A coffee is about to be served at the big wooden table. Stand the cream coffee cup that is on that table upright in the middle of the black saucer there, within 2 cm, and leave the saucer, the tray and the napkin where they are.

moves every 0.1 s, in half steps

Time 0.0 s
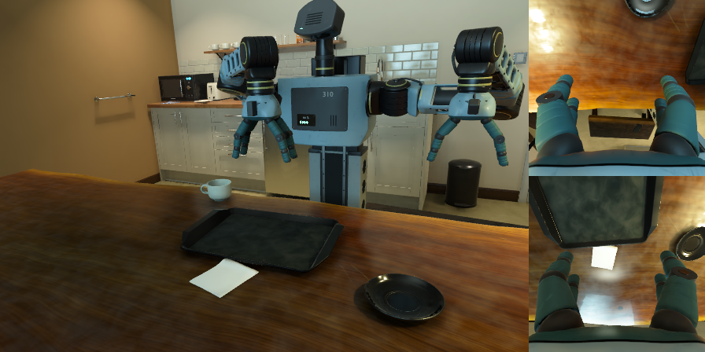C517 R496549453500600501588500453111t519434631i519566631m481566631r481434631e476507526 L604552437500600499411500546112t519566631i519434631m481434631r481566631e650529488

R500500504 L498498504
L489502512502504501500
L471510528503510504500
R498498504 L445520547507518508500
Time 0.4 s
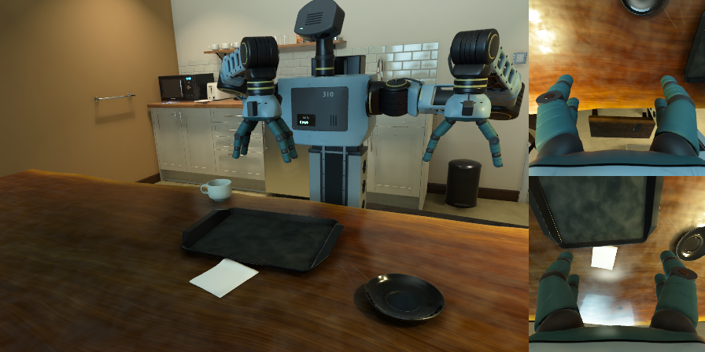C517 R496549453500600501588501453111t519434631i519566631m481566631r481434631e476507526 L601553439499600501413499549112t519566631i519434631m481434631r481566631e650529488

L419528565509526512500
L403534577510532515500
L400538584511534517500
L403538586510534519500
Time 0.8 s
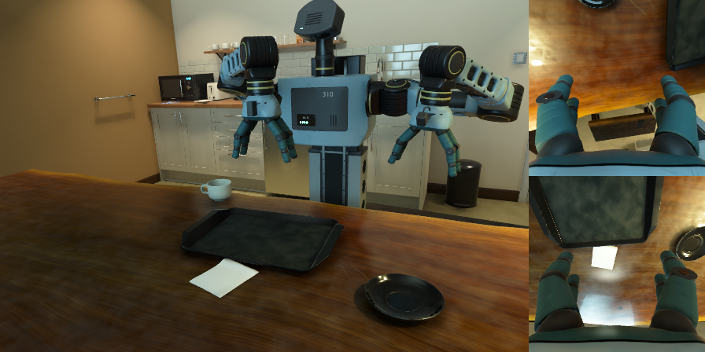C517 R495549452500600501588500453111t519434631i519566631m481566631r481434631e476507525 L585559451492599507424489564112t519566631i519434631m481434631r481566631e649531487

L405536587512534520500
L403534586509534521500
L400532587509534521500
L399530589509534521500
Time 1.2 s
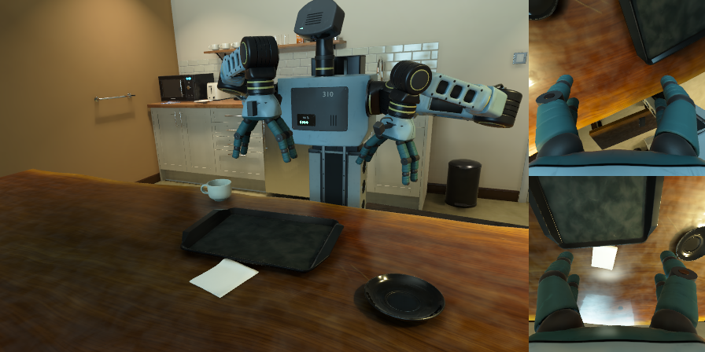C517 R496549452500600501588501453111t519434631i519566631m481566631r481434631e476507525 L569565466483598514440478577112t519566631i519434631m481434631r481566631e646534484

L397530590508534523500
L396530591507534524500e452532467
L393528592507534524500e444534465
L393528592506532526500
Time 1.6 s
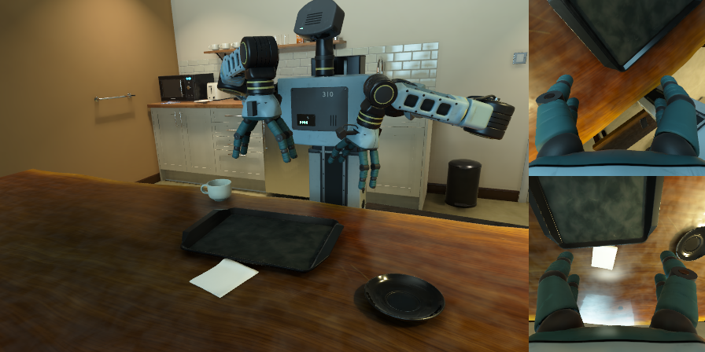C517 R496549452500600501588501453111t519434631i519566631m481566631r481434631e476507525 L551571481475594522460469586112t519566631i519434631m481434631r481566631e638540478

L396530591505532525500
L398532592504532527500
L399532593504532527500
L401530594503532529500
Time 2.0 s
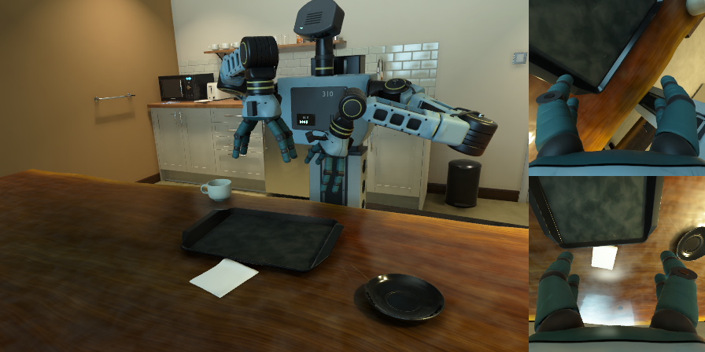C517 R495549452500600501588501453111t519434631i519566631m481566631r481434631e476507525 L533576496467589530481463591112t519566631i519434631m481434631r481566631e625548473

L399528593502532530500
L399528591500532530500
L398526588499532531500
L398522588499530531500
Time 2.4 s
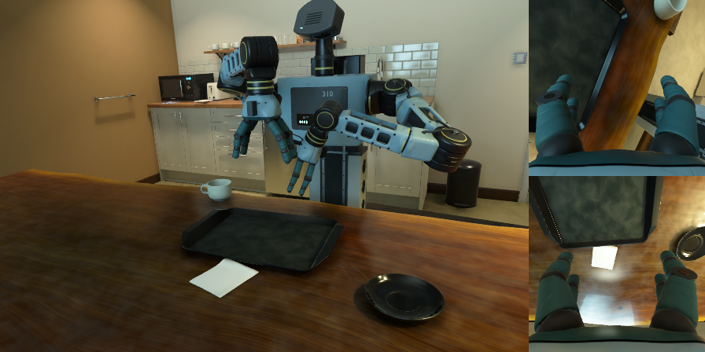C517 R495549452500600501588501453111t519434631i519566631m481566631r481434631e476507525 L516581511459583537506461592112t519566631i519434631m481434631r481566631e610556471

L399518591498530533500
L396516591498528533500
L392518594497528535500
L392518594497528535500
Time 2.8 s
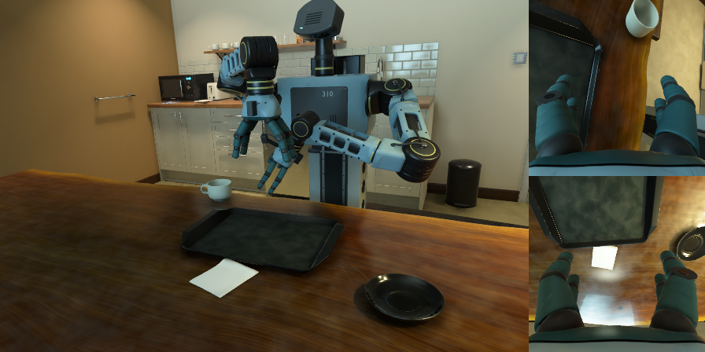C517 R495549453500600501588501453111t519434631i519566631m481566631r481434631e476507525 L497584526452575544528465589112t519566631i519434631m481434631r481566631e593563474

L394520595494526536500
L398518592493526537500
L399518591492526539500
L398516588492524539500
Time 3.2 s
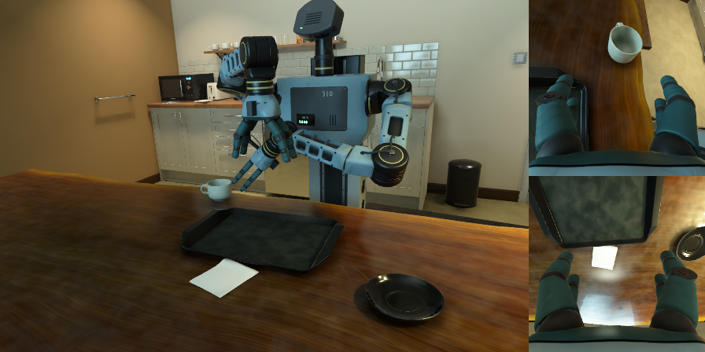C517 R495549453500600501588500453111t519434631i519566631m481566631r481434631e476507525 L479587541445566551549477584112t519566631i519434631m481434631r481566631e578568481

L395516589492524539500
L400514587492522539500
L410512583493520537500
L424510568494516533500
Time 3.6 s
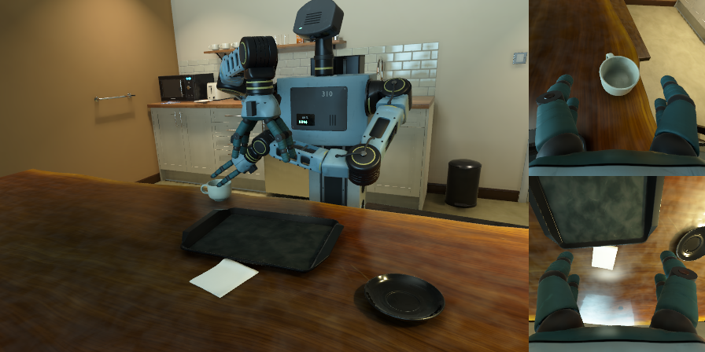C517 R495549453500600501588500453111t519434631i519566631m481566631r481434631e476507525 L462590556439556556563492577112t519566631i519434631m481434631r481566631e564570490

L439508553495512527500
L459506534495508518500
hold
L492500507497500505500
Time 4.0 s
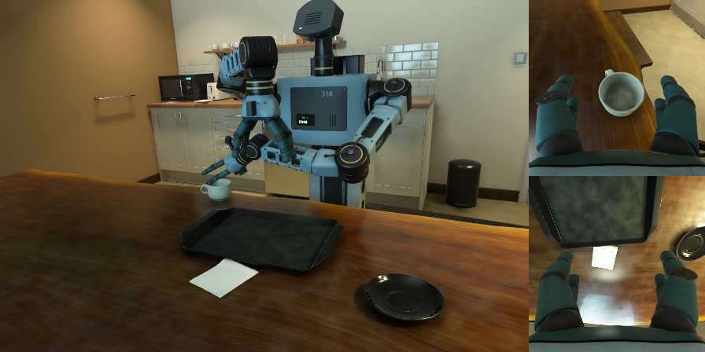C517 R495549453500600501588500453111t519434631i519566631m481566631r481434631e476507525 L455591561437552558567500574112t519566631i519434631m481434631r481566631e557570496

hold
hold
L501502503
L495516513502500501500
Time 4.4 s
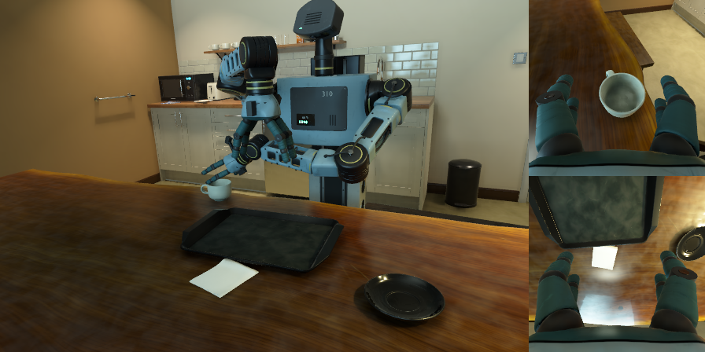C517 R495549453500600501588500453111t519434631i519566631m481566631r481434631e476507525 L454591561436551557567501574112t519566631i519434631m481434631r481566631e557570497

L491532525
L485552533
L483564532
L488566523
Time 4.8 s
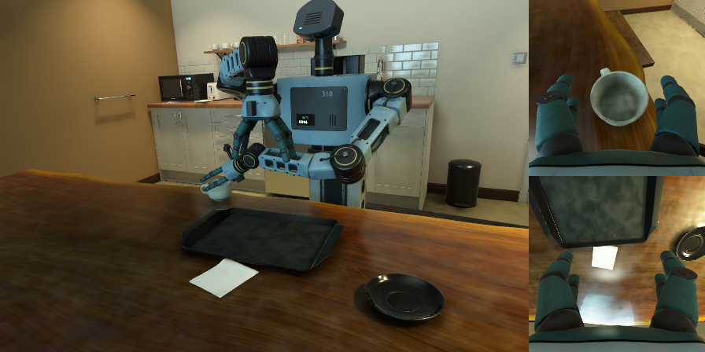C517 R495549453500600501588500453111t519434631i519566631m481566631r481434631e476507525 L452600566436551558567500574112t519566631i519434631m481434631r481566631e556572501

L493560510
L498546504e496504507
L500532500e496498500
L502518501e496494495
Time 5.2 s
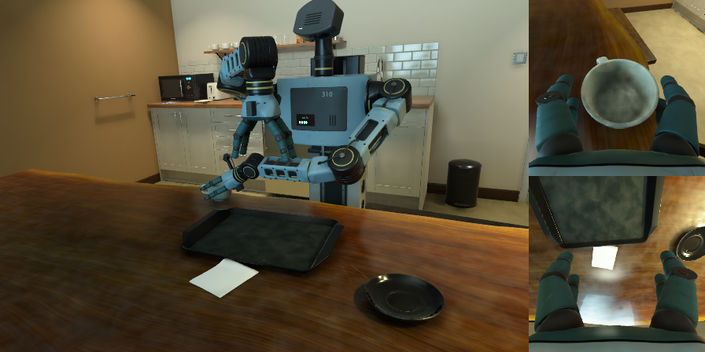C517 R495549453500600501588500453111t519434631i519566631m481566631r481434631e476508525 L451608567436551558567500574112t519566631i519434631m481434631r481566631e555573504

hold
hold
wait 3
L503496504
hold
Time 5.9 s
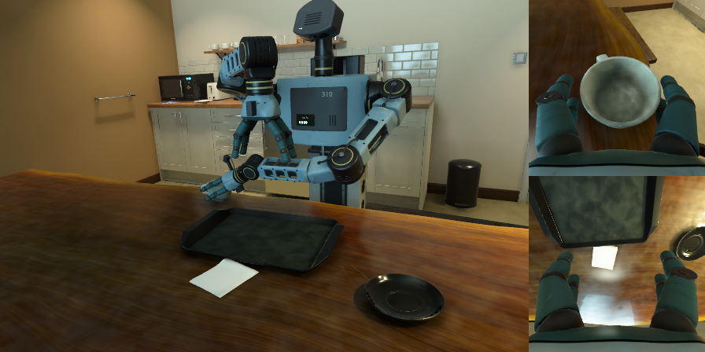C517 R495549453500600501588500453111t519434631i519566631m481566631r481434631e476507525 L451608567436551558567500574112t519566631i519434631m481434631r481566631e554573503

hold
hold
L507500504t500494500i500506500m500506500r500494500
L511502508t500488500i500512500m500512500r500488500
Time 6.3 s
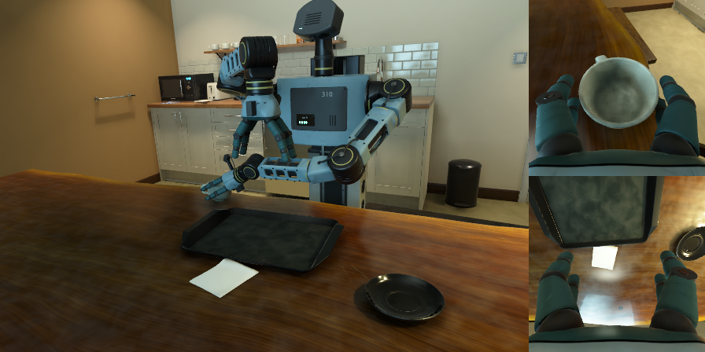C517 R495549453500600501588500453111t519434631i519566631m481566631r481434631e476507525 L451608568436551558567500574110t519563631i519437631m481437631r481563631e555573503

Lt500488500i500512500m500512500r500488500
Lt500489500i500511500m500511500r500489500
Lt500489500i500503500m500511500r500489500
L502498501t500489500i500497500m500511500r500489500
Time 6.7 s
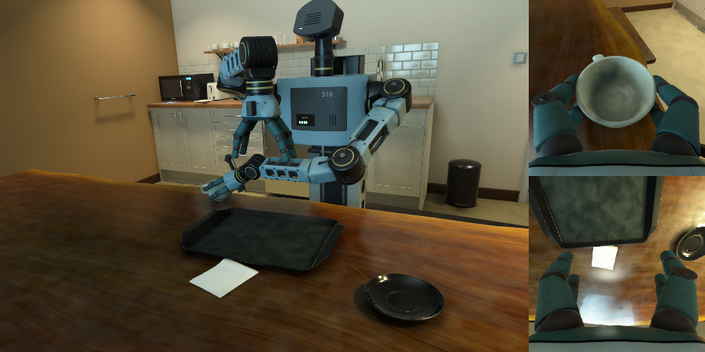C517 R495549453500600501588500453111t519434631i519566631m481566631r481434631e476507525 L452609568436551558567500574088t519550631i519446631m481450631r481549631e555573503

L502494501t500501500i500501500m500501500r500499500
L503490499t500495501i500516502m500510501r500493501
L503478499t500488500i500529500m500522500r500483500
L503464495t500480500i500533499m500529499r500473499
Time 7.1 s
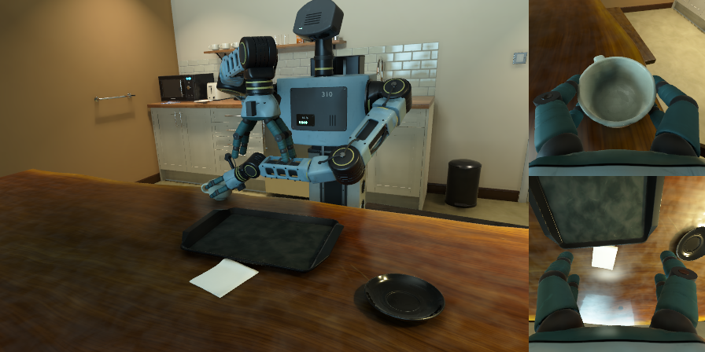C517 R495549453500600501588500453111t519434631i519566631m481566631r481434631e476508525 L452607568436551558567500574084t519550631i519450632m481452632r481548632e555573503

L509442487i500529499
L517428477t500480500i500527499m500525499r500472498
L521430475t500481500r500473498
L520442476
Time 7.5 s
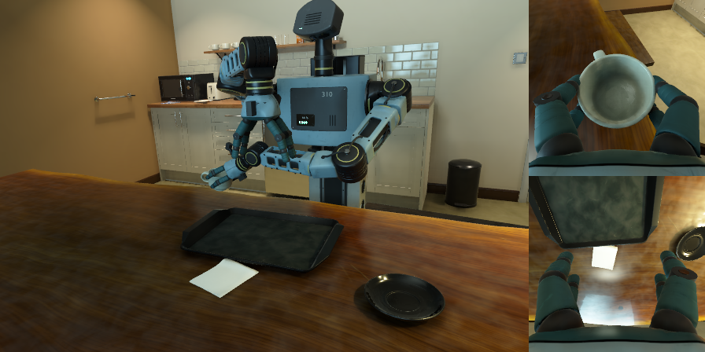C517 R495549453500600501588500453111t519434631i519566631m481566631r481434631e476507525 L454596564436551557567500574083t519549631i519450632m481453632r481547632e556570497

L514466487
L507482495
L503494499
hold
hold
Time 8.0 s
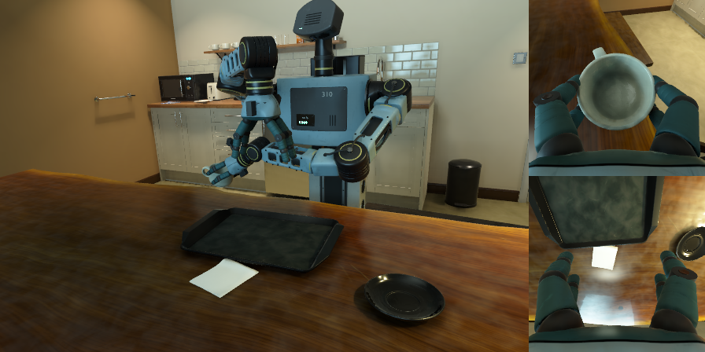C517 R495549453500600501588500453111t519434631i519566631m481566631r481434631e476507525 L455593563436551558567500574082t519548631i519450632m481454632r481547632e557568495

L510496478500494500500
L519494453500486500500
L530492420498476499500
L539490398498468499500
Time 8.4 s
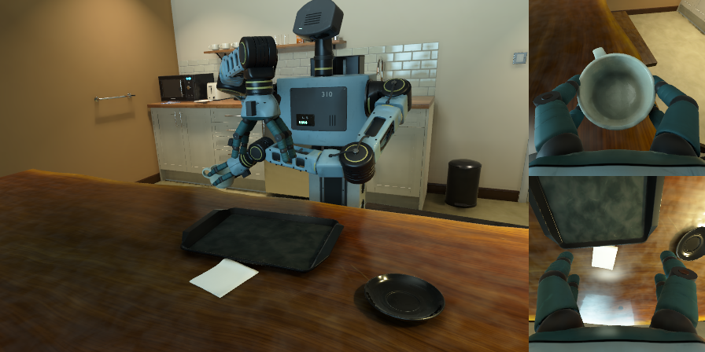C517 R495549453500600501588500453111t519434631i519566631m481566631r481434631e476507525 L458592556432551553562500579082t519548631i519450632m481454632r481547632e562569491

L546490386499464497500
L552492383499464497500e587516461
L555494382499464497500
L558496381497464496500
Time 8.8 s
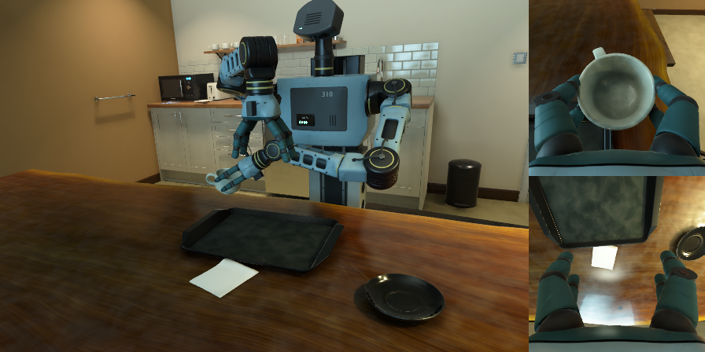C517 R495549453500600501588500453111t519434631i519566631m481566631r481434631e476507525 L466591536424553537544500590082t519548631i519450632m481454632r481547632e576571484

L556494380497464496500
L555494382497464496500
L557496383499466497500
L560500385499466497500
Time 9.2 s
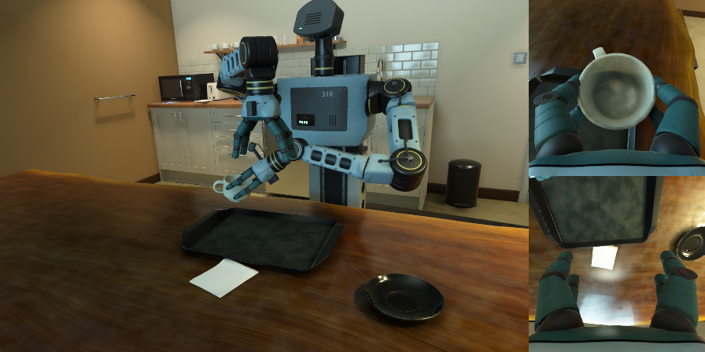C517 R495549453500600501588500453111t519434631i519566631m481566631r481434631e476507525 L475590515419554520524500597082t519548631i519450632m481454632r481547632e591571480

L564502387500466496500
L564502387500466496500
L565498385500466496500
L565496385499466497500
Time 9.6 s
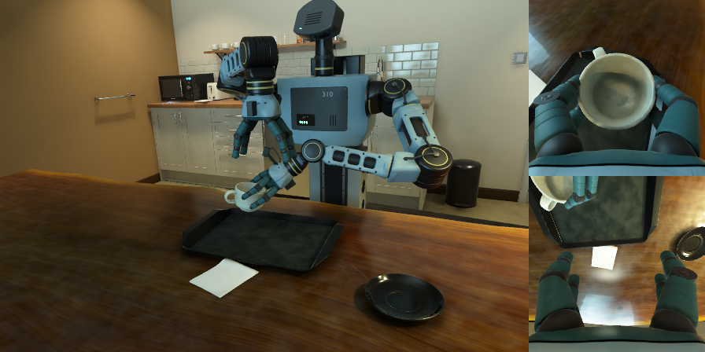C517 R495549452500600501588500453111t519434631i519566631m481566631r481434631e476507525 L486590495417556504504499600082t519548631i519450632m481454632r481547632e606569478

L567496389499466497500
L570498392500466496500
L572500393500466496500
L573500391500468496500
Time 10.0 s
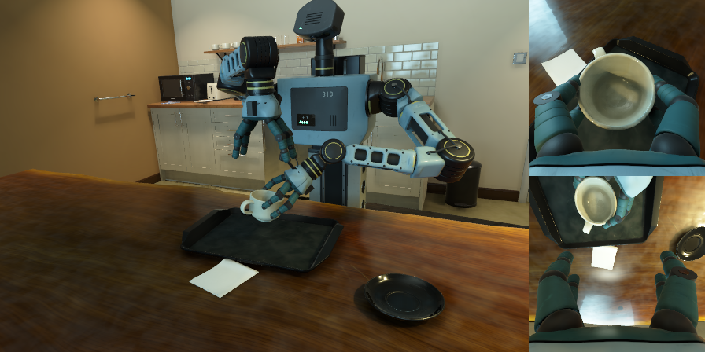C517 R495549452500600501588500453111t519434631i519566631m481566631r481434631e476507525 L498590476419558488485499599082t519548631i519450632m481454632r481547632e618565478

L572500389499468497500
L573500390499468497500
L579500397500466496500
L583500402500468496500
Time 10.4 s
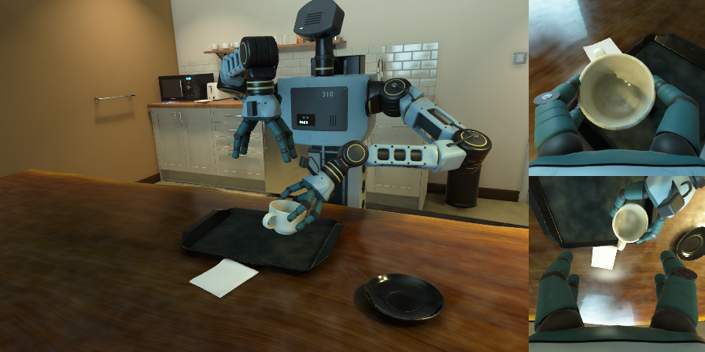C517 R496549452500600501588500453111t519434631i519566631m481566631r481434631e476507525 L511591456424559474467499594082t519548631i519450632m481454632r481546632e629560480

L581498410500470496500
L574496417499472497500
L560498435499476497500
L545500454501482498500
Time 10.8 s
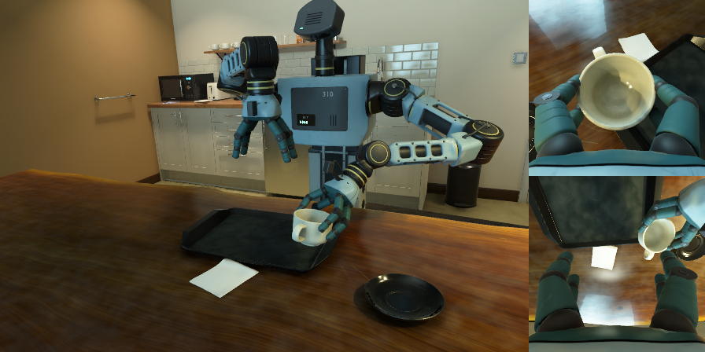C517 R496549452500600501588500453111t519434631i519566631m481566631r481434631e476507525 L525591441431561462451499587082t519548631i519450632m481454632r481546632e636555482

L528498474
hold
L503496499498498499500
hold
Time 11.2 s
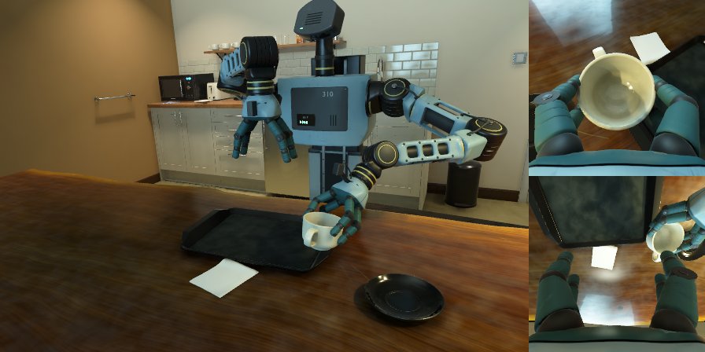C517 R496549452500600501588500453111t519434631i519566631m481566631r481434631e476507525 L528591437433561459448499585082t519548631i519450632m481454632r481546632e638554483

L498498504
hold
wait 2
L498498504
L497498505
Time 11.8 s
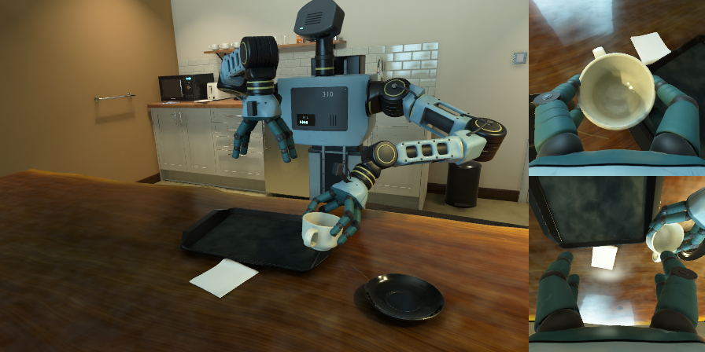C517 R496549452500600501588500453111t519434631i519566631m481566631r481434631e476507525 L528591438433561459447500585082t519548631i519450632m481454632r481546632e638554483

hold
hold
hold
L515496490500496500500
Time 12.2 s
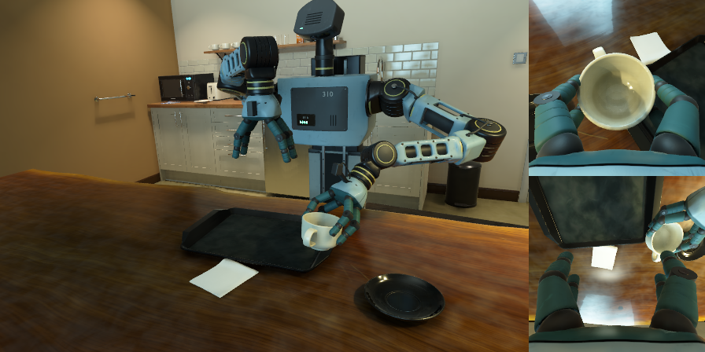C517 R496549452500600501588500453111t519434631i519566631m481566631r481434631e476507525 L528591438433561459447500585082t519548631i519450632m481454632r481546632e638554482

L533496472501490498500
L554498450502482496500
L569502435502478496500
L579506427502474496500
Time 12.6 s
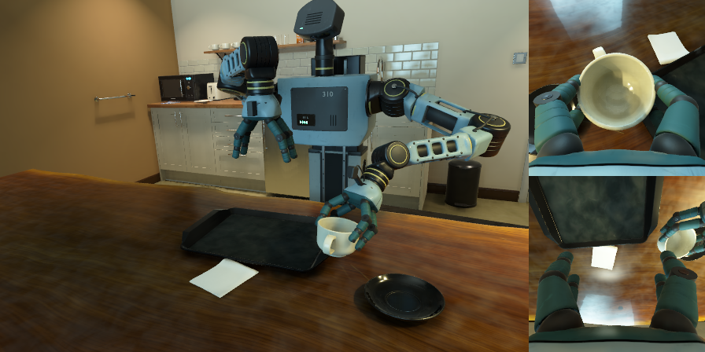C517 R496549452500600501588500453111t519434631i519566631m481566631r481434631e476507525 L537591429438563453439499579082t519548631i519450632m481454632r481546632e641551484

L583508422504472497500
L587510424505472496500
L585508428503474495500
L579516429503474495500
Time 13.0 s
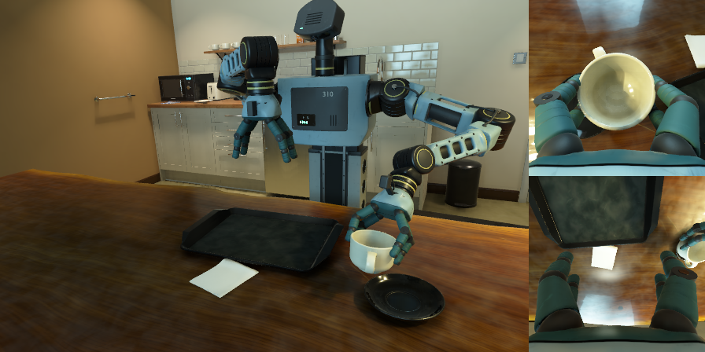C517 R496549452500600501588500453111t519434631i519566631m481566631r481434631e476507526 L552593415448566446427499569082t519548631i519450632m481454632r481546632e645548486

L570526433503474495500
L554538447502480496500
L538544464501486498500
L520544484499492497500
